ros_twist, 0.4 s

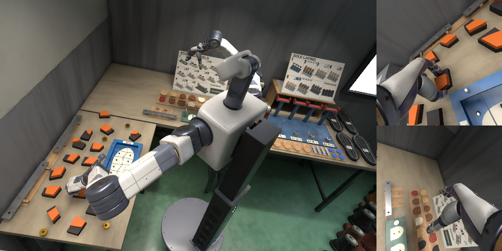R 538 -317 377, 0 0 -100, 100 0 0, 96, tips 15 -12 123, 21 106 124, 4 106 125, -13 107 122, -28 104 102. L 366 546 37, 0 0 -100, -75 -67 0, 47, tips 15 -16 124, 24 -78 125, 7 -78 125, -10 -40 67, -22 -39 60. Camera -276 712 1066, 43 -59 -68, -70 -70 16

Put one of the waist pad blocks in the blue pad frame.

right_twist: {linear: {x: 0.000, y: 0.000, z: 0.000}, angular: {x: 0.00, y: 0.00, z: 0.00}}
right_gripper: {position: 0.096}
right_thumb: {thumb_x: 0.000, thumb_y: 0.000, thumb_z: 0.000}
right_index: {index_x: 0.000, index_y: 0.000, index_z: 0.000}
right_middle: {middle_x: 0.000, middle_y: 0.000, middle_z: 0.000}
right_ring: {ring_x: 0.000, ring_y: 0.000, ring_z: 0.000}
right_little: {little_x: 0.000, little_y: 0.000, little_z: 0.000}
left_twist: {linear: {x: 0.001, y: 0.000, z: -0.004}, angular: {x: 0.00, y: 0.00, z: 0.00}}
left_gripper: {position: 0.040}
left_thumb: {thumb_x: 0.000, thumb_y: -0.014, thumb_z: 0.000}
left_index: {index_x: 0.000, index_y: 0.013, index_z: 0.000}
left_middle: {middle_x: 0.000, middle_y: 0.011, middle_z: 0.000}
left_ring: {ring_x: 0.000, ring_y: 0.000, ring_z: 0.000}
left_little: {little_x: 0.000, little_y: 0.000, little_z: 0.000}
